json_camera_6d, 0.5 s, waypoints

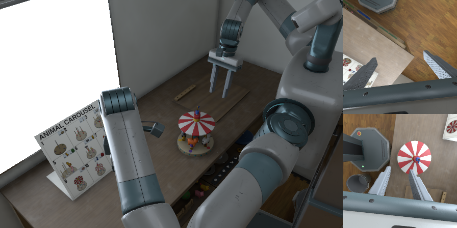R 194 -91 1283, -11 85 52, -77 -40 49, 50. L -112 180 828, 1 77 64, 6 63 -77, 128. Base. Camera 1818, -1 -77 -63
{"right": {"position": [0.194, -0.091, 1.283], "rotation": [-0.629, 0.351, -0.694, -0.771, -0.402, 0.495], "gripper": 0.050}, "left": {"position": [-0.112, 0.180, 0.828], "rotation": [0.998, -0.042, 0.041, 0.058, 0.635, -0.770], "gripper": 0.128}, "base": [0.000, 0.000, 0.000]}

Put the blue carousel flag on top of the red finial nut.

{"done": true}
